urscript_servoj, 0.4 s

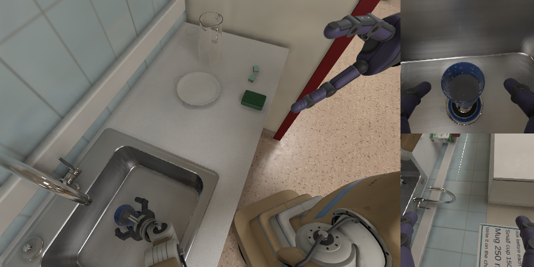R joints 130 -10 -65 69 -33 13 118, 261 274 1428, 0 99 -16, 0 16 99, 126, tips 0 -74 146, 0 74 147. L joints 51 105 -91 110 -7 -35 -149, 317 699 871, 57 50 -65, 67 -74 0, 97, tips 0 57 146, 0 -57 147. Torso joints 469. Camera 124 495 1636, 46 -17 -87, -37 -93 -1
servoj([2.2768, -0.1747, -1.1271, 1.2119, -0.5778, 0.2243, 2.0682]) # right
rq_move(0) # right
set_thumb([0.000, -0.074, 0.146]) # right
set_index([0.000, 0.074, 0.147]) # right
servoj([0.8860, 1.8392, -1.5916, 1.9126, -0.1227, -0.6043, -2.6085]) # left
rq_move(58) # left
set_thumb([0.000, 0.057, 0.146]) # left
set_index([0.000, -0.057, 0.147]) # left
set_torso([0.469])

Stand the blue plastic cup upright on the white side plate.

servoj([0.8762, 1.8395, -1.6093, 1.9005, -0.0900, -0.5928, -2.6176]) # left
